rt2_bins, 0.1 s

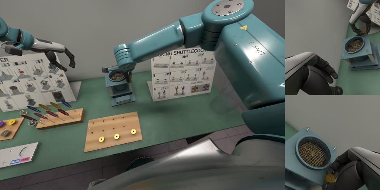R 567 -79 156, 1 0 -100, 96 -27 1, 17, tips 15 29 124, 22 61 125, 4 61 125. L 634 189 253, 0 0 -100, -59 80 0, 19, tips 15 -30 125, 21 -64 126, 4 -64 125. Base. Head -19 53. Camera 154 -24 535, 57 -20 -80, -33 -95 0

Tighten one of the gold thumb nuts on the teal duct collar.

0 129 128 128 126 128 104 251 128 128 128 128 128 128 128 128 128 128 128 128 128 128 128 203 128 128 128 128 128 128 128 128 128 128 128 128 128 128
